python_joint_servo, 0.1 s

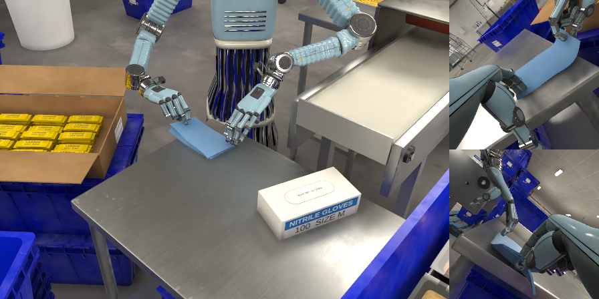R joints -14 31 5 99 111 -47 -88, 411 -222 34, 35 33 -88, 64 60 48, 0, tips 16 76 125, 17 98 126, 7 69 71, -10 63 59, -22 62 51. L joints 48 45 -70 110 28 -44 42, 456 -25 28, -7 3 -100, -70 71 7, 108, tips 16 -23 126, 25 -155 127, 6 -155 127, -11 -156 122, -28 -156 103. Torso joints 389. Camera 1676 -138 881, -79 3 -61, 4 100 0
right.servo_j([-0.238, 0.544, 0.095, 1.729, 1.941, -0.817, -1.530])
right.gripper.move(0.000)
right.move_thumb(0.016, 0.076, 0.125)
right.move_index(0.017, 0.098, 0.126)
right.move_middle(0.007, 0.069, 0.071)
right.move_ring(-0.010, 0.063, 0.059)
right.move_little(-0.022, 0.062, 0.051)
left.servo_j([0.830, 0.778, -1.226, 1.925, 0.485, -0.771, 0.734])
left.gripper.move(0.108)
left.move_thumb(0.016, -0.023, 0.126)
left.move_index(0.025, -0.155, 0.127)
left.move_middle(0.006, -0.155, 0.127)
left.move_ring(-0.011, -0.156, 0.122)
left.move_little(-0.028, -0.156, 0.103)
torso.move(0.389)

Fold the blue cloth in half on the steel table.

right.servo_j([-0.208, 0.712, -0.006, 1.857, 1.742, -0.704, -1.211])
right.gripper.move(0.001)
right.move_thumb(0.017, 0.088, 0.120)
right.move_index(0.020, 0.081, 0.121)
right.move_middle(0.007, 0.069, 0.067)
right.move_ring(-0.010, 0.064, 0.058)
right.move_little(-0.021, 0.062, 0.051)
left.servo_j([0.824, 0.774, -1.227, 1.921, 0.477, -0.769, 0.734])
left.move_middle(0.007, -0.155, 0.127)
